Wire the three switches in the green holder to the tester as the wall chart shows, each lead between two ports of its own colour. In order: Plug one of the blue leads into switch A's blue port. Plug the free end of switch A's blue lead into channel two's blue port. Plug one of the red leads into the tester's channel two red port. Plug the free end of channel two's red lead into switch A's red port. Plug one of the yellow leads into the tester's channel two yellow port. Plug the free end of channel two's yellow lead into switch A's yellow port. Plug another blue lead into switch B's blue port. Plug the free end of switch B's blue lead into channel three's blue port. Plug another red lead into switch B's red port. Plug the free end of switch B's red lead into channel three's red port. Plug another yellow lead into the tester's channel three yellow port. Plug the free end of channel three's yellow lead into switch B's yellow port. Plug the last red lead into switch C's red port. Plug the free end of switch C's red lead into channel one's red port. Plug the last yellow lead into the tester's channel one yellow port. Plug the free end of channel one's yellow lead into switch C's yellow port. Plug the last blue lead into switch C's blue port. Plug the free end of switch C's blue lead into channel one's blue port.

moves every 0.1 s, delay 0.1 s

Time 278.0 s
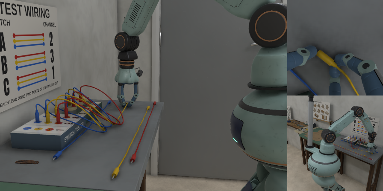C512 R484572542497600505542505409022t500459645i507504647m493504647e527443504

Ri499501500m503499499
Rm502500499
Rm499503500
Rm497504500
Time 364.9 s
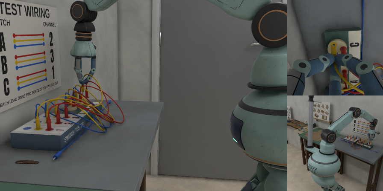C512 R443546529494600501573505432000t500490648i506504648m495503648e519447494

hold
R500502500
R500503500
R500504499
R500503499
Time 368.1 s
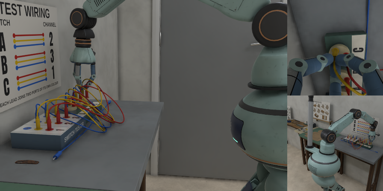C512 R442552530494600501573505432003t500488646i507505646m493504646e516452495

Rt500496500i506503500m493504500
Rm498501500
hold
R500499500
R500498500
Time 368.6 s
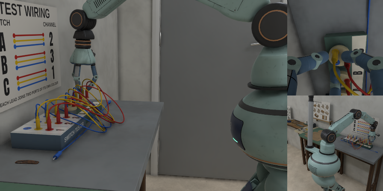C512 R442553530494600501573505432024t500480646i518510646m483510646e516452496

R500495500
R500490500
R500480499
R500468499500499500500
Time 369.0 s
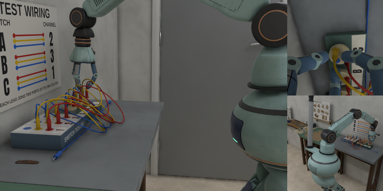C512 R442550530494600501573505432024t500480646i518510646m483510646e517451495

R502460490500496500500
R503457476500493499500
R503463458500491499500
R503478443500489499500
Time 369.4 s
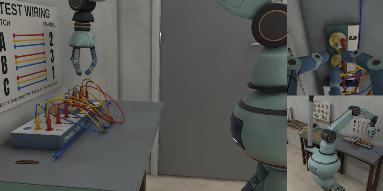C512 R443534525494600500576505436024t500480646i518510646m483510646e521442491

R503491434500487499500
R504498431500487498500
R503503432500488498500
R502506432500489499500
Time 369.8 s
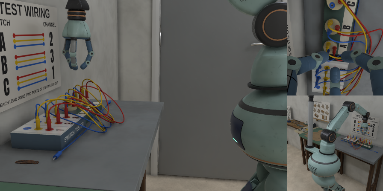C512 R444529498496600500587504450024t500480646i518510646m483510646e525433478

R503507433500489499500
R507508434499489499500
R507510435499490499500
R504514435499490499500
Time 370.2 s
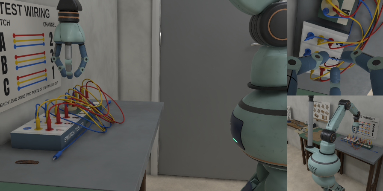C512 R446532469497600500594503466024t500480646i518510646m483510646e525430466

R502519435499490499500
R503525435500490499500
R503532440500492499500
R501540447499493499500
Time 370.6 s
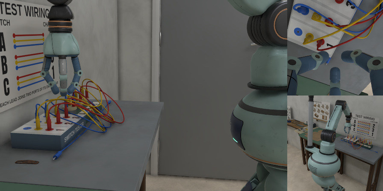C512 R447538444498600500598502478024t500480646i518510646m483510646e523433454

R499544458499494500500
R499541472499496500500
R500534485499498500500
R501525495
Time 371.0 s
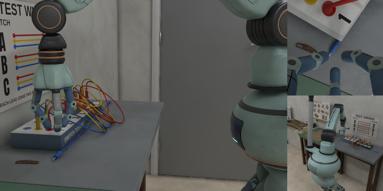C512 R448557422500600500599500489024t500480646i518510646m483510646e516445443

R501516500
hold
hold
R500501500
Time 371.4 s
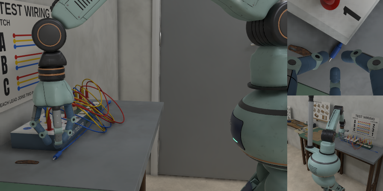C512 R448565420500600499599500489024t500480646i518510646m483510646e513449442

R501507501
R502513501500501500500
R501515501
R500512501500501501500
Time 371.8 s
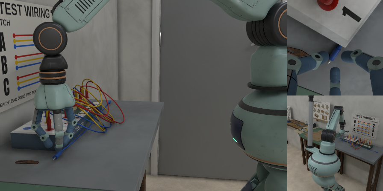C512 R448568421500600499599500489024t500480646i518510646m483510646e513450442

R500507500
R500504500
R500502500
hold
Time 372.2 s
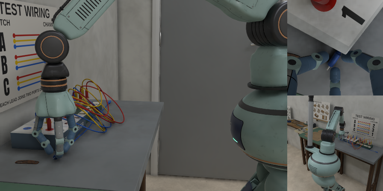C512 R448571421499600499599501488024t500480646i518510646m483510646e512452442

hold
Rt500505500i496498500m503498500
hold
Rm503498500
Rt500505500i496498500m504498500
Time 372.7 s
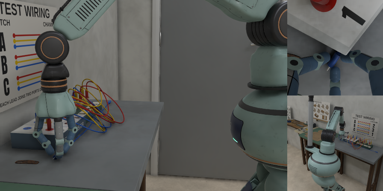C512 R448571421499600499599501488019t500483646i515509646m485509646e512452442

Ri496498500
Rt500505500i496498500m504498500
Rt500503500i496498500m504498500
Rt500499500i496497500m500499500
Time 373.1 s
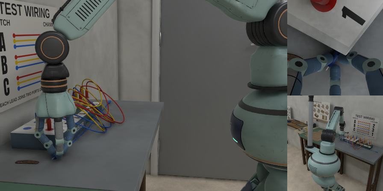C512 R448571421499600499599501488011t500488647i512507647m488507646e512452442

R501501500i495497500m499500500
R505501500500498500500t500504498i497498498m503497498
R510500500500497500500t500508497i493496495m508495496
R516499500500496500500
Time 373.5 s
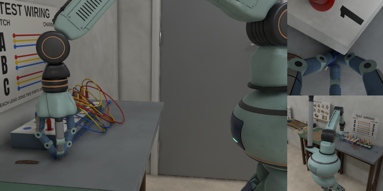C512 R449571421499600499599501489008t500487647i509506647m489507647e512452442

R522499500500495499500i496496497
R528501500500495499500
R530502500500495500500
R529502500500495500500
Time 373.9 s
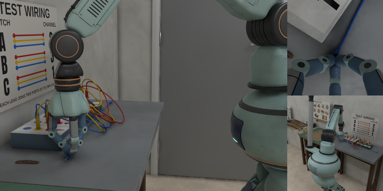C512 R458571421499600499600501496000t500492645i506504645m493504645e516446442

R526502499500495499500
R519502499501496499500
R512502500501497499500
R506502500
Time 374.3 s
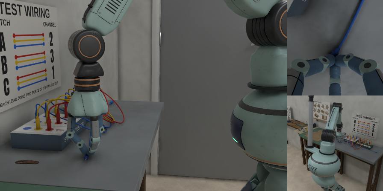C512 R468571421499600500600502503000t500492645i506504645m493504645e520440441

hold
hold
hold
hold
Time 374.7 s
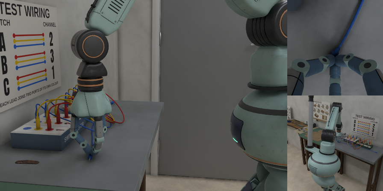C512 R470571421499600500600501504000t500492645i506504645m493504645e520440441

hold
R500500500
hold
hold
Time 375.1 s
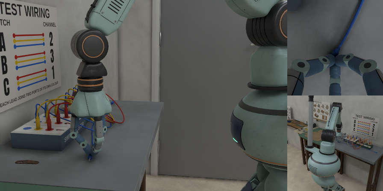C512 R470571421499600500600501504000t500492645i506504645m493504645e520440441

hold
hold
R500501500t500501499i498499499m502499499
R500503499t500496500i504502500m496502500
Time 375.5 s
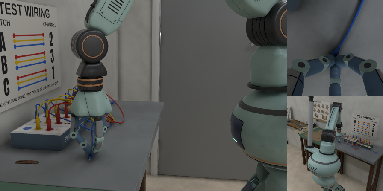C512 R470571421499600500600501504000t500492645i506504645m493504645e520440441

Rt500490501i509505502m491505502
Rt500489501i510506502m490506502
Rt500490502
Rt500493502
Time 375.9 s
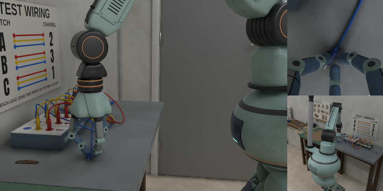C512 R470571420499600500600501504015t500484646i513508646m487507646e520440441

hold
Rt500497500
R500499500t500499500
R501498500t500501499
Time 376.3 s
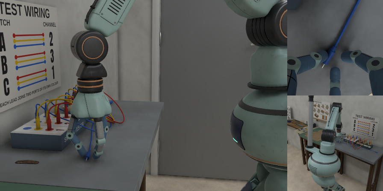C512 R470571420499600500600501504025t500477647i517510647m483510646e520440441

R501494501t500503500
R500489501
R500479500500501500500t500502500
R499467499
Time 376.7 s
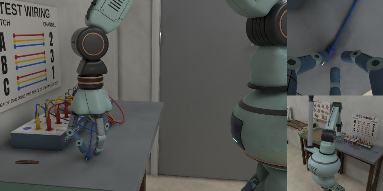C512 R470569421499600500600501504024t500479647i517510647m483510647e521438442

R499454502500503500500
R500442506500506500500
R501440519500512500500
R502446535500517500500
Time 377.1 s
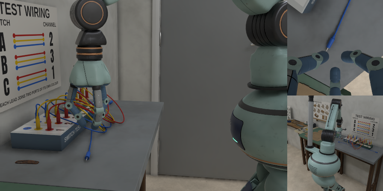C512 R470549422499600500600501499024t500480647i517510647m483510647e530428445

R501458551500522499500
R499472562501526499500
R497485567501528500500
R496492569501529500500
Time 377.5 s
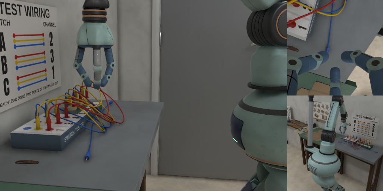C512 R470531442498600500595501468024t500480647i517510647m483510647e540418456

R497497568501528500500
R497501569502528500500
R498504569502528500500
R498508570501527500500
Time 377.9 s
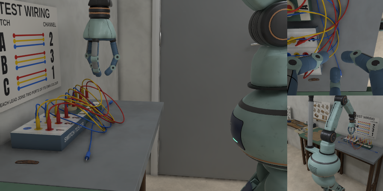C512 R469529467498600501577502436024t500480647i517510647m483510647e542417466

R497510570501525500500
R495512570502524500500
R495513569502524501500
R498515568502523501500
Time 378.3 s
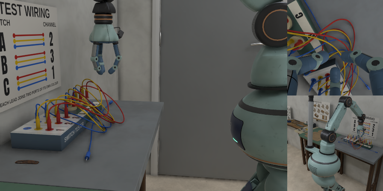C512 R468532501499600502543502410024t500480647i517510647m483510647e537421477

R500518568502522500500
R500522568501522500500
R499530564501521501500
R498539559502519501500
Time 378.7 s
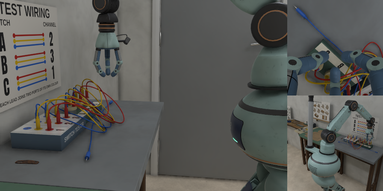C512 R468539530500600503511503401024t500480647i517510647m483510647e531431491

R497544546502515501500
R498545531501510501500
R499540518501506500500
R500530509501503500500
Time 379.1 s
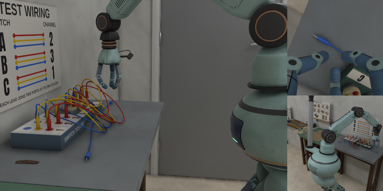C512 R467557550500600504488504401024t500480647i517510647m483510647e525446505

R499518504
R500507501
hold
hold
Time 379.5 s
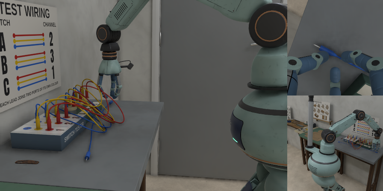C512 R467565553501600504485505401024t500480647i517510647m483510647e523452507

Rt500498500m501500500
Rt500494499i496497500m504498500
hold
Rt500493500i496497500m504497500
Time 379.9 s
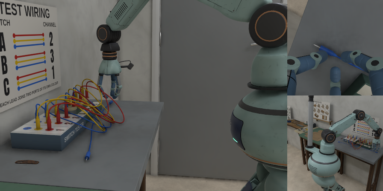C512 R467565553501600505485505401024t500476646i516509647m485509647e523452507

Rt500491501i497498500m503498500
Rt500490501i498499500
Rt500491500
Rt500491500
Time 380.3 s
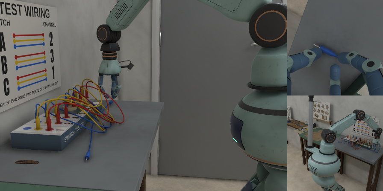C512 R467565553501600505485505401025t500466647i512507647m488507647e523452507

Rt500492500
hold
hold
hold
